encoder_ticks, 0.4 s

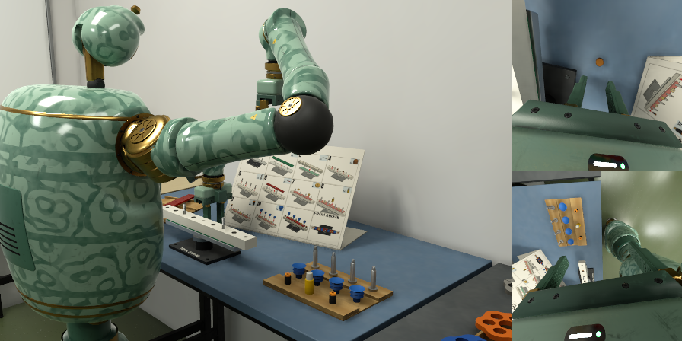R joints 138 76 -89 126 -123 157 -110, 288 -338 387, 0 0 -100, -99 -17 0, 110. L joints 63 30 -67 90 100 -116 1, 495 162 37, -1 0 -100, 100 0 -1, 36. Torso joints 355. Base. Camera -510 -1134 586, 66 72 -23, 74 -67 -1
3619,2918,1033,3481,648,3835,799,110,2763,2391,1286,3068,3191,728,2062,36,355,0,0,2048

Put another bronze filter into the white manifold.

3620,2919,1033,3481,648,3835,799,110,2750,2415,1294,3074,3181,742,2036,36,355,0,0,2048
